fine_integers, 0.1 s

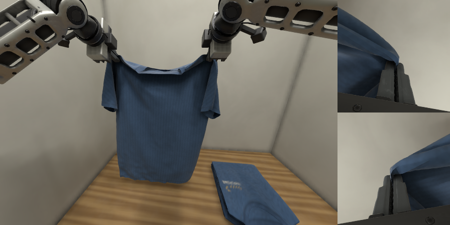R 599 -119 686, 94 -3 -34, -34 1 -94, 2. L 611 236 685, 94 0 -34, 34 0 94, 2. Base. Head 3 18. Camera 133 5 620, 95 5 -31, 5 -100 0
59892,-11923,68561,-14355,14901,-10469,244,61051,23606,68452,14545,14645,10254,245,0,0,0,537,3152

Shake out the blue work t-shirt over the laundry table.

59875,-11916,68572,-14344,14909,-10463,55,61039,23635,68456,14529,14641,10276,149,-1,0,2,535,3156
